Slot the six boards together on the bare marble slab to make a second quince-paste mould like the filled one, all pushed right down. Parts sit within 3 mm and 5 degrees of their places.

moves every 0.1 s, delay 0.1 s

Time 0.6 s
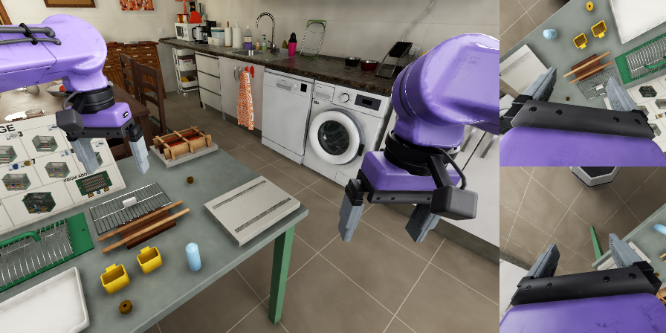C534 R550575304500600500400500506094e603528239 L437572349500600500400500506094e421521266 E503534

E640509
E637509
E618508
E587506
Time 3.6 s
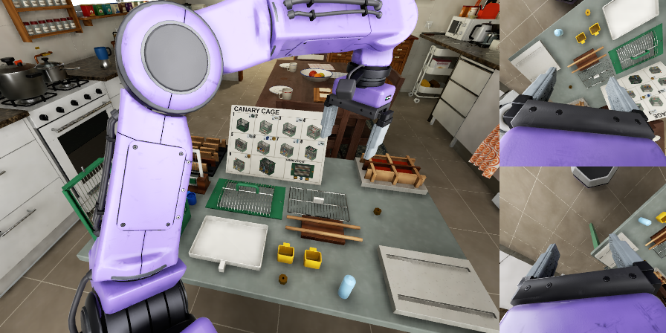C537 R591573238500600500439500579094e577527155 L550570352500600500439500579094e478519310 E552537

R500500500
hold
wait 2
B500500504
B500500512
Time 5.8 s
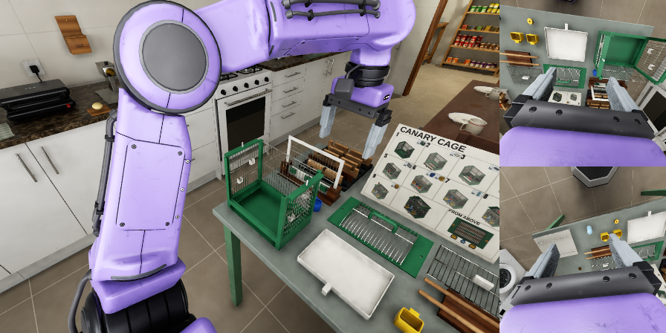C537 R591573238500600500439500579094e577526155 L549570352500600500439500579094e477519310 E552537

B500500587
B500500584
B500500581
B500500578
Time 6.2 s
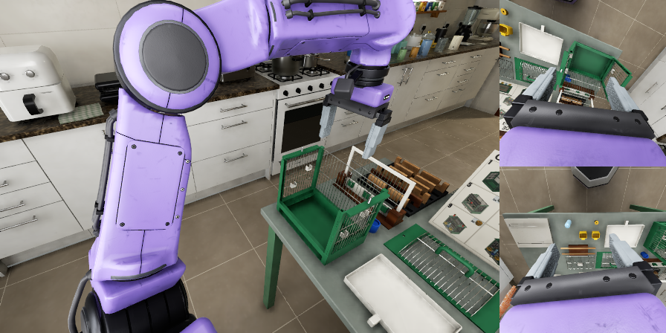C537 R591573238500600500439500579094e577526155 L549570352500600500439500579094e477519310 E552537

B500500574
B500500569
B500500563
B500500556
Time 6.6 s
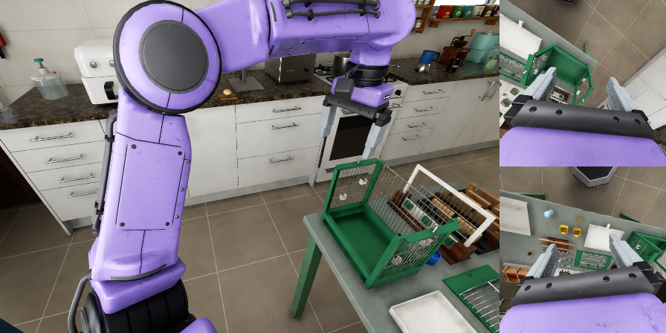C537 R591573238500600500439500579094e577526155 L549570352500600500439500579094e477519310 E552537

R500500499 B500500549
B500500542
L501500499 B500500535
R500500499 B500500527
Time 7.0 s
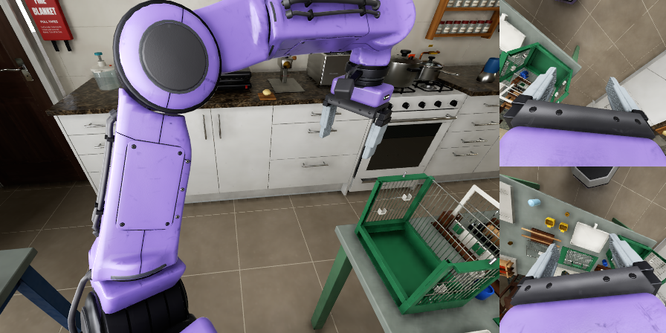C537 R591573238500600500439500579094e577526155 L549570352500600500439500579094e477519310 E552537

L501500499 B500500519
L501499499 B500500511
R501500498 L501499498
hold
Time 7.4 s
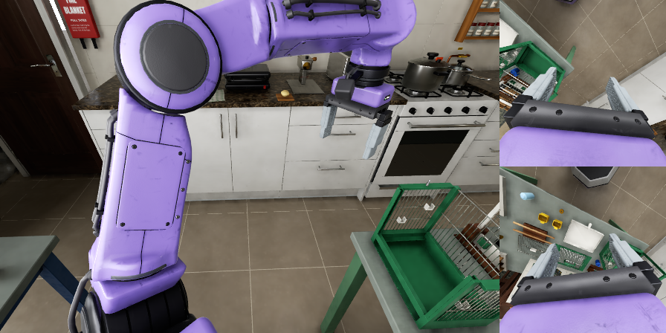C537 R591573238500600500439500579094e577526155 L550570352500600500439500579094e477519309 E552537

L501500499
hold
hold
hold
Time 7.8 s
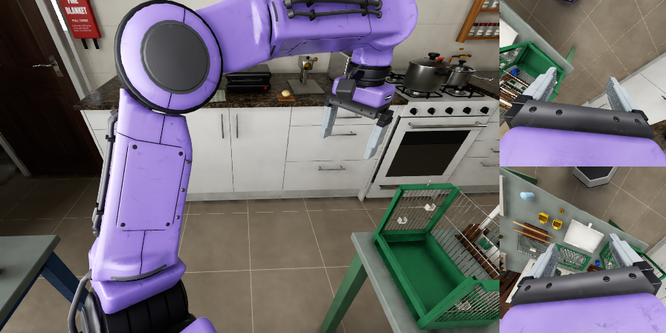C537 R591573237500600500439500579094e577526155 L550570352500600500439500579094e477519310 E552537

hold
hold
E494503
E473512
E440527
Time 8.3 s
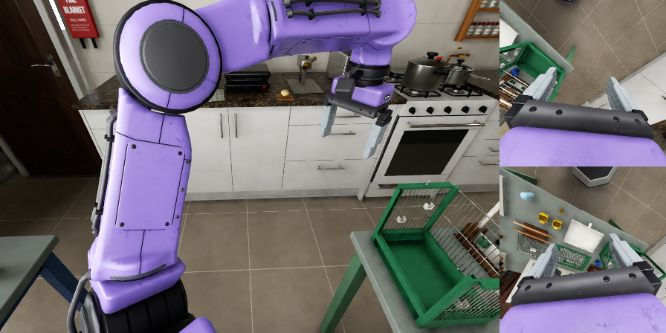C537 R591573238500600500438500579094e578526156 L549570353500600500438500579094e477519309 E551537

E405542
E378554
E364560
E367560
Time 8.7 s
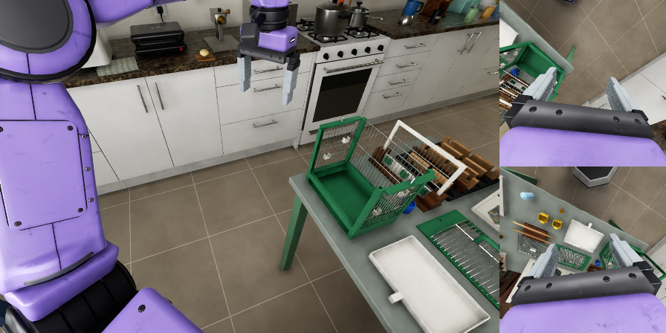C547 R580569274500600500413500550094e598522192 L498566364500600500413500550094e447515297 E529547

E385552
E417537
hold
hold
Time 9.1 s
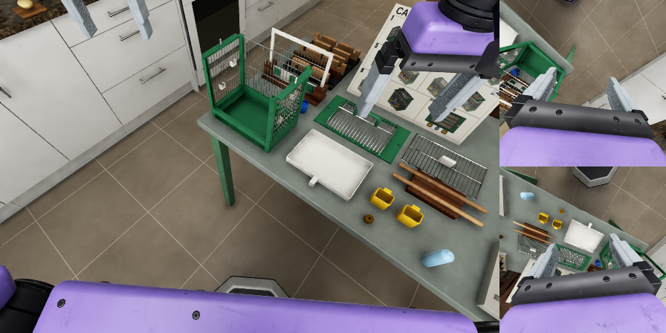C559 R550564308500600500400500506094e603517243 L436561352500600500400500506094e421510270 E503559

hold
hold
hold
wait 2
B501500502
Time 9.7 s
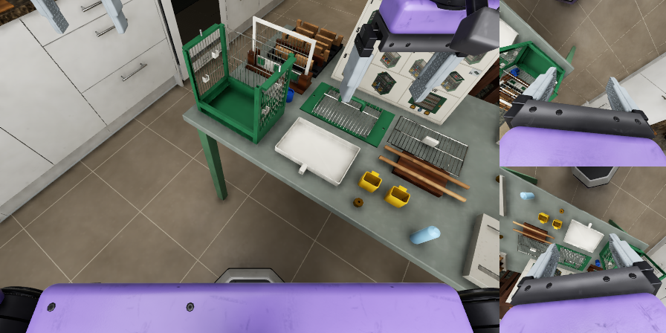C560 R546564310500600500400500502094e602517248 L431561349500600500400500502094e419510266 E500560

B503500508
B506500518
B509500530
L498501501 B513500540
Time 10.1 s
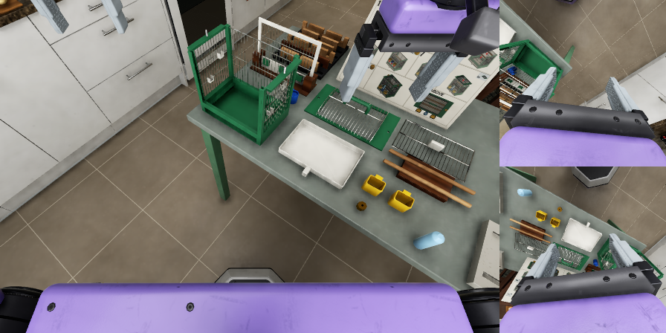C560 R546564311500600500400500501094e602517247 L431561350500600500400500502094e419510267 E500560

R498500501 B517501549
R498500501 B520501557
L498500500 B522501565
R499500501 B524502571
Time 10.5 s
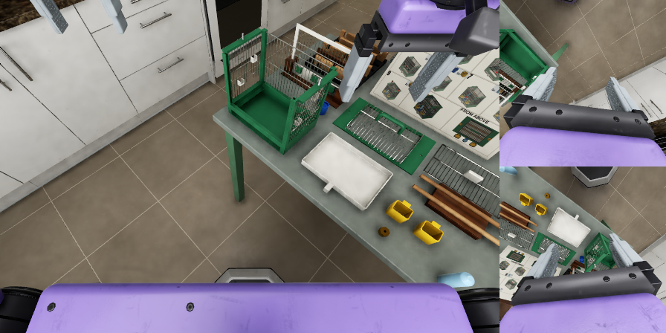C560 R546564311500600500400500502094e602517245 L431561349500600500400500502094e420510267 E500560

B526502577
B527502580
B528502582
R499500500 B528502584
